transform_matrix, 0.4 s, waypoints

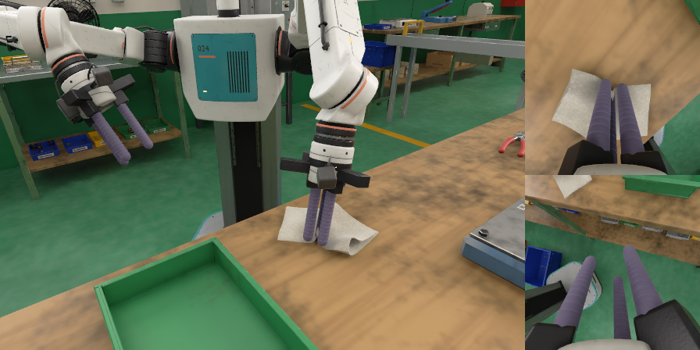R 616 -40 948, 14 55 -82, 94 18 29, 50. L 665 304 836, 29 -11 -95, 15 -98 16, 13. Camera 1143 314 1198, -87 -18 -46, -19 98 -3
right matrix: -0.309 0.941 0.141 0.616 0.812 0.184 0.554 -0.040 0.495 0.285 -0.821 0.948; gripper: 0.050
left matrix: 0.944 0.152 0.293 0.665 0.190 -0.976 -0.105 0.304 0.270 0.155 -0.950 0.836; gripper: 0.013

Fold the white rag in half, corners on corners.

right matrix: -0.309 0.941 0.140 0.617 0.812 0.184 0.553 -0.040 0.495 0.285 -0.821 0.948
left matrix: 0.944 0.152 0.292 0.664 0.190 -0.976 -0.105 0.305 0.269 0.155 -0.950 0.836; gripper: 0.006
